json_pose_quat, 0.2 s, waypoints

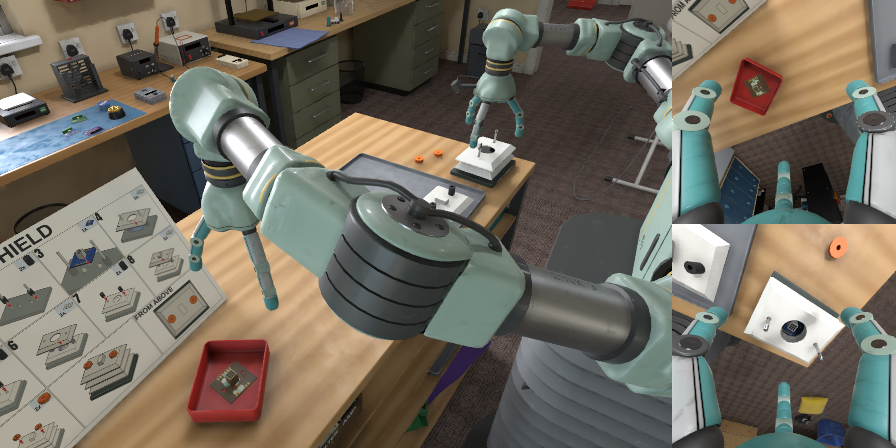R 459 -413 125, 0 1 -100, -11 -99 -1, 136, tips 0 -76 147, 66 38 147, -66 38 147. L 578 327 221, 0 0 -100, 0 -100 0, 142, tips 0 82 147, 71 -41 147, -71 -41 147. Base. Camera 208 635 655, 45 -64 -62, -84 -54 -5
{"right": {"position": [0.459, -0.413, 0.125], "rotation": [0.005, -0.999, 0.054, 0.000], "gripper": 0.136, "thumb": [0.000, -0.076, 0.147], "index": [0.066, 0.038, 0.147], "middle": [-0.066, 0.038, 0.147]}, "left": {"position": [0.578, 0.327, 0.221], "rotation": [0.001, -1.000, 0.000, 0.001], "gripper": 0.142, "thumb": [0.000, 0.082, 0.147], "index": [0.071, -0.041, 0.147], "middle": [-0.071, -0.041, 0.147]}, "base": [0.000, 0.000, 0.000]}

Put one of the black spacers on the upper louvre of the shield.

{"right": {"position": [0.465, -0.368, 0.133], "rotation": [0.005, -0.998, 0.056, 0.000], "gripper": 0.118, "thumb": [0.000, -0.067, 0.147], "index": [0.056, 0.032, 0.146], "middle": [-0.056, 0.033, 0.146]}, "left": {"rotation": [0.000, -1.000, 0.000, 0.001]}}
